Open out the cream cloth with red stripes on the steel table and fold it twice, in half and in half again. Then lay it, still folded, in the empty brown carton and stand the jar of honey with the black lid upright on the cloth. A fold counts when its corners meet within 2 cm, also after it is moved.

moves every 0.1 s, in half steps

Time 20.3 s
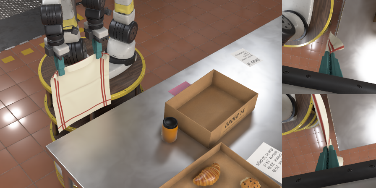C542 R424753560500600500565500424003e412680647 L459753590500600500565500424003e485679674

hold
hold
hold
hold
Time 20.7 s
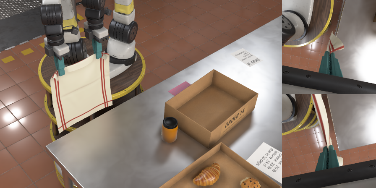C542 R424753560500600500565500424003e412680647 L459753590500600500565500424003e485679674

hold
hold
hold
hold
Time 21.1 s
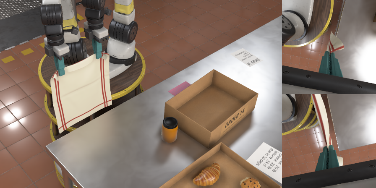C542 R424753560500600500565500424003e412680647 L459753590500600500565500424003e485679674

hold
hold
hold
hold
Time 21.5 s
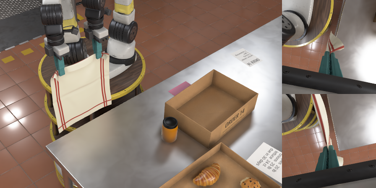C542 R424753560500600500565500424003e412680647 L459753590500600500565500424003e485679674

R526504470 L528504471
R556510437 L556510440
R568522423 L568520423
R563528430 L563528427
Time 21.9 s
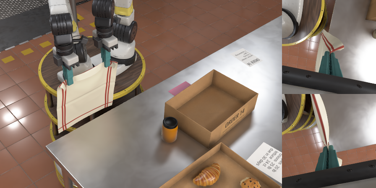C542 R434756549500600501565501424003e413679633 L469755579500600501565501424003e484681665

R559534434 L560534433
R559540434 L559540437
R559548437 L557548438
R556554440 L556554440
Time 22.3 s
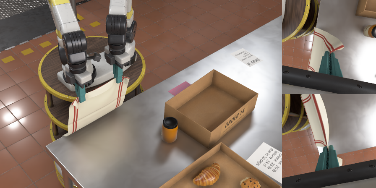C542 R448766532500600501565500424003e416681614 L483766562500600501565501424003e485685651

R553558442 L554560441
R551560444 L551562444
R551562444 L551562444
R551562444 L551562444
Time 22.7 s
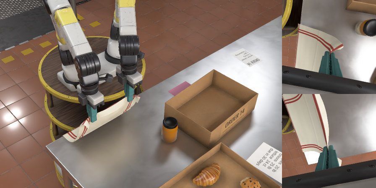C542 R458778520500600501565500424003e420687596 L493778550500600501565501424003e487692636

R550564445e524542417 L550564445
R548566446 L547566448
R545570449 L545570449
R545572452 L544572450
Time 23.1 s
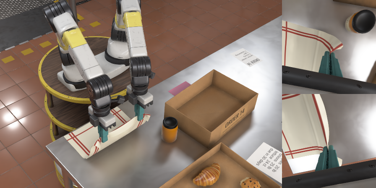C542 R469794508500600501565500424003e426696579 L504793538500600501565501424003e491703622

R545572452 L545574452
R543572452 L544574453
R544574453 L541574453
R541572456 L540572455
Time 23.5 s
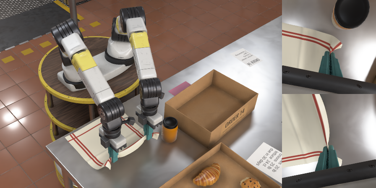C542 R480812495500600501565500424003e434709565 L515812525500600501565501424003e496717609

R532562464 L535564464
R525550474 L526552475
R517538484 L517538484
R512530489 L513528488
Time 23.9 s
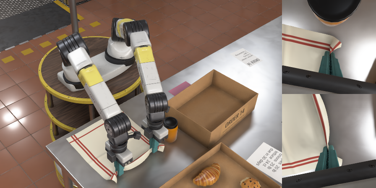C542 R485823489500600500565500424003e440719558 L520823519500600500565500424003e499728602

R506516495 L507514493
L503504500
hold
hold
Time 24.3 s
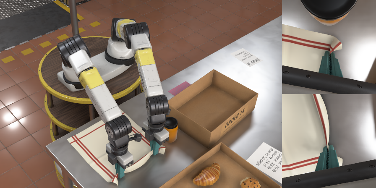C542 R486825489500600500565500424003e441721557 L521825519500600500565500424003e500731601

R501494501500500500540 L498494504500500500540
R501490501500500500540 L498490504500500500540
R500486506500500500540 L498486504499500499540
R497482506497500500538 L500484506499500499538
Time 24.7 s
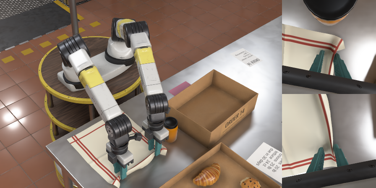C542 R486823489500600500565500424039e440720557 L520823519501600500565499424039e499730601

R497480506 L500482506
R497482508 L497484508
R491490514 L490490515497500500500
R482498522499500499500 L482498522
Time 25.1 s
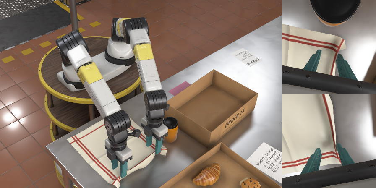C542 R484820490501600499565499424045e439717559 L519820521501600499565499424044e499726603

R479506525 L479504525499500499500
R481512526499500499500 L481510526
R487514521 L487514521
R490512515 L490514515
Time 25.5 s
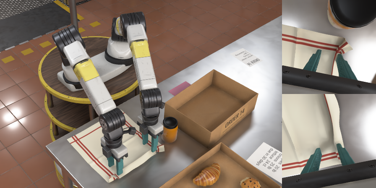C542 R480823495502600498565497424045e436713561 L515823525501600498565498424044e496721606

R493510510 L491514511
R494508508 L494510508
R497508506 L497506506
R500506503 L500506506
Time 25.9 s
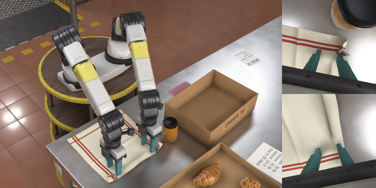C542 R479825496502600498565498424045e435713561 L514825526501600498565498424044e495721606

hold
hold
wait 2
R503502500500500500538 L503502500500500500538
R506502497 L506502497
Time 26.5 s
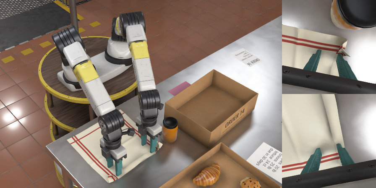C542 R480825495502600498565497424044e436714561 L514825525502600498565497424044e495721606

R509502492 L510502493
R512502489 L514502489
R513502491 L513502491
R510502493 L510502493
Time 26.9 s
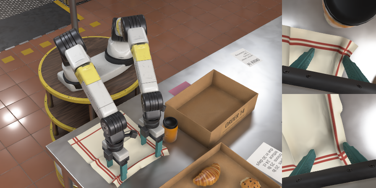C542 R482825493501600498565498424082e437716559 L517825523501600498565498424082e497724604

R506502497
L503502500500500500497
hold
hold
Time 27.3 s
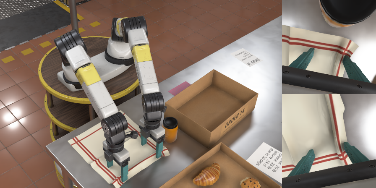C542 R482825492501600499565498424083e438717559 L517825522501600499565499424083e497725604

L501502501499498499496
L501502501499498499509
L501502501499500499500
hold
hold
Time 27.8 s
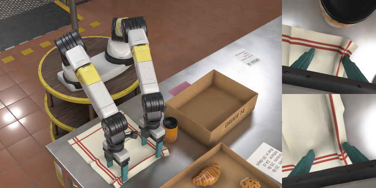C542 R482825492501600499565498424083e438717559 L517825522501600499565499424079e497725604

R504502499500500500528 L504502499500500500531
R507502496501500501500 L506504497
R510502493 L509504495500500500500
R510502493 L510502493500500500500
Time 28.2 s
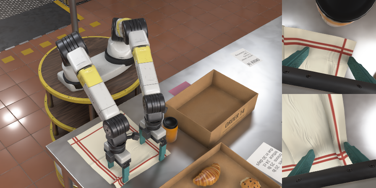C542 R483826491500600500565500424083e439719558 L518825521500600500565499424110e498727602

R509502495 L510502493
R507502496 L507502496
L504502499
hold
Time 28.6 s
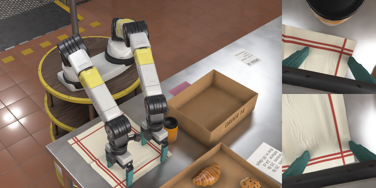C542 R485826489500600500565500424110e440720557 L520825520500600500565500424110e499729601

hold
R493468510500500500500 L497468511
R482438519 L488438522
R463440537 L472440546
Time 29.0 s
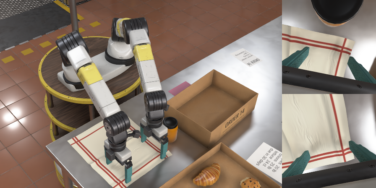C542 R484821490500600500565500424110e438716560 L519821521500600500565500424110e498725604

R446464551 L460466565
R437480556 L457480574
R436484557 L457484574501500501500
R436484557 L455484575e489448549
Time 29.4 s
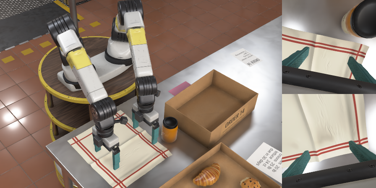C542 R470814502500600499565499424110e429704570 L509814536500600500565499424110e493709615

R440484553 L460484571
R464490534 L473490544
R488496514 L492496515
hold
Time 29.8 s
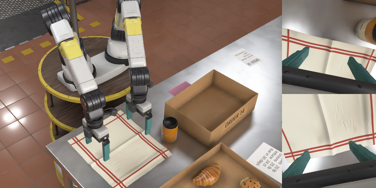C542 R462812509500600499565499424110e424699576 L503812545500600500565500424110e491702623

hold
R500510503500500500460 L500510503500500500460
R500524500500500500460 L501524501500500500460
R501530499500500500460 L503530497500500500460
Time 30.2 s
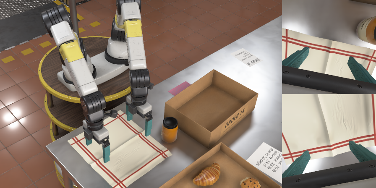C542 R462815509500600500565500424110e425700574 L504815545500600500565500424110e491703621

R501528499 L503530497
R501528499500502500460 L504528499
R501528499500502500479 L504528499500502500460
R503524500 L501524499500502500476
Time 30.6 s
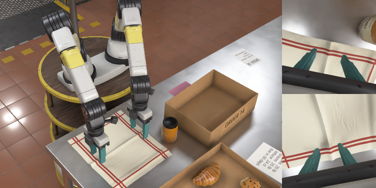C542 R462822508500600500565500424051e426703571 L504821544500600500565500424070e492707618

R501520501 L500522500
R500516503 L501516501
R500512503 L501512501
L500506503
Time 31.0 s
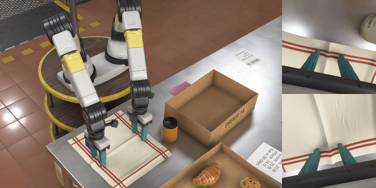C542 R462825508500600500565500424051e426704569 L505825543500600501564500424052e492709616

hold
L501502504500500500497
L501502504500500500490
hold
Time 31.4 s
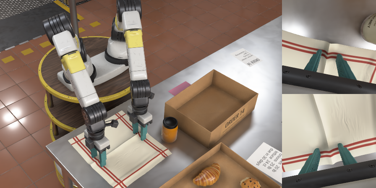C542 R463826508500600500565500424051e426704569 L505825543500600500564500424042e492708616

L498502504500500500509
hold
R500500503500500500490 L498502504500500500490
R500500503500500500490 L500502503500500500490
R501500501500500500490 L500502503500500500490
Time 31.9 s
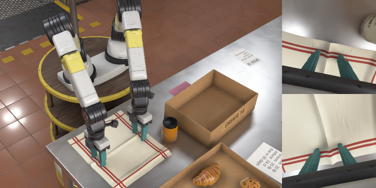C542 R463826508500600500565500424051e426705569 L504825543500600500564500423038e492708616

L501502504500500500490
R500500503 L500502506500500500490
R498500504499500501490 L500502506500500500490
R500500503499500501490 L501502504500500500490
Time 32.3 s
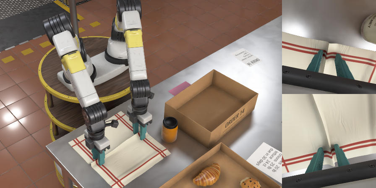C542 R463826508500600500565500424031e426704569 L504825544500600500564500423025e492708616

R500500503500500500490 L500502503500500500490
R500500503500500500490 L500502503500500500490
R500500503500500500492 L500502503500500500490
L501502504500500500490
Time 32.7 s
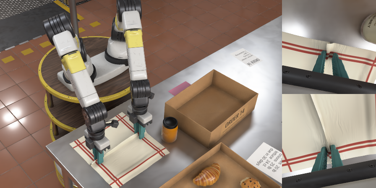C542 R463826508500600500565500424013e426704569 L505825543500600500564500423012e492708616

R500500503500500500503
hold
hold
hold
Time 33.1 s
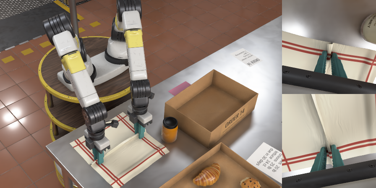C542 R463826508500600500565500424016e426705569 L505825543500600500564500423015e492708616

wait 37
R500498503500500500492 L498498504500500500492
R500496503500500500492 L498496504500500500492
R500494503500500500492 L500496503500500500492
hold
R500496503499500499493 L501496504500498500488
